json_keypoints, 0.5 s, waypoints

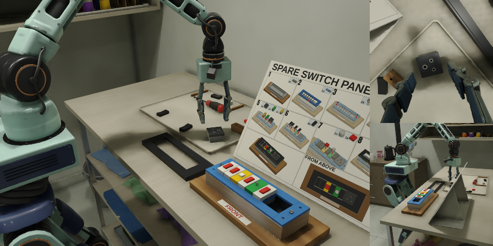R 540 -89 88, 0 1 -100, -89 45 1, 64. Base. Camera -73 -866 545, 49 76 -44, 82 -56 -6
{"arm": {"points": [540.4, -90.0, 208.0, 577.7, -107.8, 87.8, 502.9, -69.8, 88.2]}, "base": [0.0, 0.0, 0.000]}

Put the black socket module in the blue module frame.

{"arm": {"points": [539.3, -95.3, 167.5, 576.6, -113.1, 47.3, 501.9, -75.2, 47.8]}, "base": [0.1, 0.1, 0.000]}
